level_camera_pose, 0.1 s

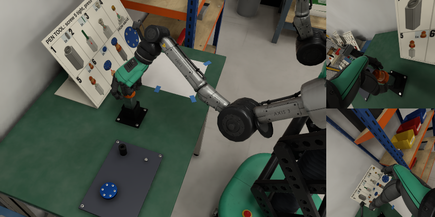R 167 393 874, -93 29 -22, -15 24 96, 96, tips 15 -12 123, 21 106 124, 4 106 125, -13 107 122, -28 104 102. L -112 706 645, 0 100 2, 86 -1 50, 49, tips 15 -15 125, 23 -78 125, 6 -78 125, -10 -40 65, -21 -39 59. Base. Camera 841, 0 78 63, 100 0 0
R542598469407529478485524596096t500500500i500500500m500500500r500500500l500500500 L472677411500600502586499550049t500500500i500500500m500500500r500500500l500500500 B500500500

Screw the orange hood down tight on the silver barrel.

L472676411500600500557500582040t500495500i500505500m500505500r500500501l501500501
